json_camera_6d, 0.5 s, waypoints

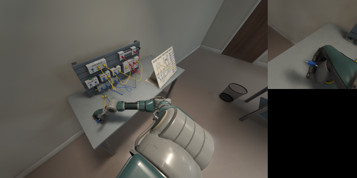R -279 259 702, -20 89 41, -88 -34 32, 7, tips 18 31 106, 18 63 107, 6 44 74, -10 41 66, -21 39 60. Base. Head -51 48. Camera 1451, 0 -67 -74
{"arm": {"position": [-0.279, 0.259, 0.702], "rotation": [-0.422, 0.295, -0.857, -0.884, -0.345, 0.316], "gripper": 0.007, "thumb": [0.018, 0.031, 0.106], "index": [0.018, 0.063, 0.107], "middle": [0.006, 0.044, 0.074], "ring": [-0.010, 0.041, 0.066], "little": [-0.021, 0.039, 0.060]}, "base": [0.000, 0.000, 0.000], "head": [-0.889, 0.836]}

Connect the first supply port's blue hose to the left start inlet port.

{"arm": {"position": [-0.278, 0.261, 0.703], "rotation": [-0.424, 0.295, -0.857, -0.884, -0.342, 0.319], "gripper": 0.002, "thumb": [0.018, 0.035, 0.105], "index": [0.019, 0.057, 0.106], "middle": [0.006, 0.044, 0.073], "ring": [-0.010, 0.041, 0.065], "little": [-0.021, 0.039, 0.059]}, "base": [0.000, 0.000, 0.000], "head": [-0.890, 0.836]}
